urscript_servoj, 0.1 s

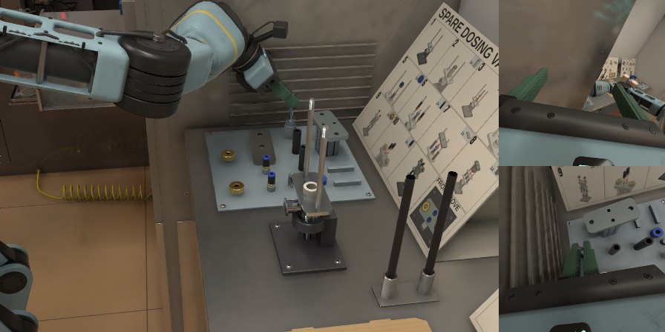R joints 92 18 -90 77 -148 72 83, 669 -110 87, 67 -15 -73, -22 -98 0, 7. L joints 64 117 -4 142 -40 17 1, 332 211 547, 70 -70 -14, -70 -71 7, 110. Torso joints 467. Base. Camera 210 -1063 646, 30 77 -56, 93 -35 2
servoj([1.6069, 0.3168, -1.5625, 1.3484, -2.5776, 1.2633, 1.4409]) # right
rq_move(240) # right
servoj([1.1229, 2.0397, -0.0773, 2.4846, -0.7012, 0.2970, 0.0148]) # left
rq_move(0) # left
set_torso([0.467])
set_base([0.000, 0.000, 0.0000])

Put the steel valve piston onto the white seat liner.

servoj([1.6144, 0.3197, -1.5580, 1.3568, -2.5708, 1.2723, 1.4367]) # right
rq_move(255) # right
set_base([0.000, 0.000, 0.0001])
